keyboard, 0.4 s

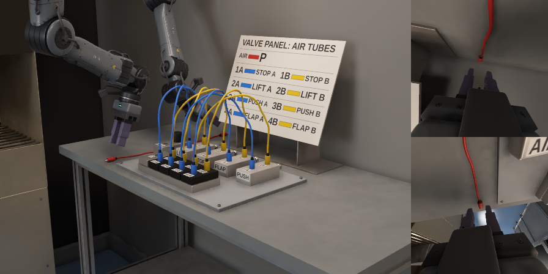R -277 410 1530, -28 93 -22, 63 1 -78, 28. L 25 408 1782, 63 60 50, -62 0 78, 28. Base. Camera 472, 0 25 97, 100 1 0

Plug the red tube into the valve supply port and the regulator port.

R> a11 f33 s9 q1 L> d22 f33 w17 q1
